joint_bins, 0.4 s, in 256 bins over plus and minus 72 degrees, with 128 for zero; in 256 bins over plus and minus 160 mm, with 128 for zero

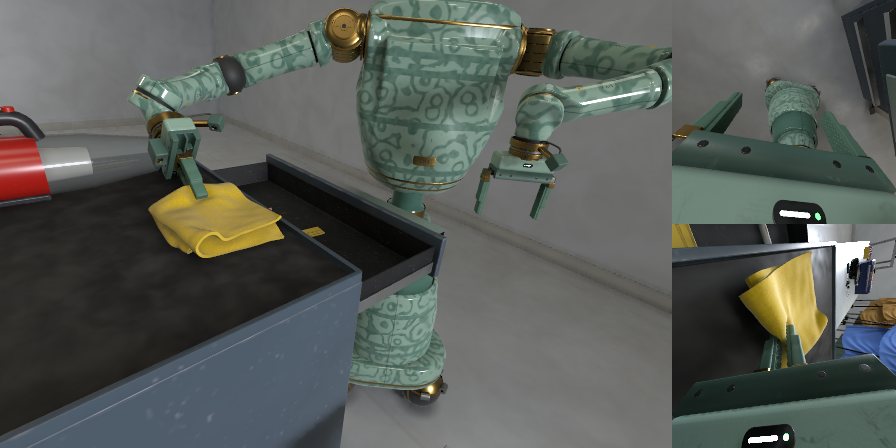R joints 28 67 -24 78 131 -64 44, 530 -447 997, 56 56 -61, 43 44 79, 9. L joints 93 40 -108 123 104 -89 111, 360 150 954, 0 0 -100, 0 -100 0, 110. Torso joints 382. Camera 1074 -196 1241, -89 -2 -45, -6 100 8

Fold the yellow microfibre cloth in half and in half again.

148 127 116 134 114 118 154 11 128 128 128 128 128 128 128 255 128
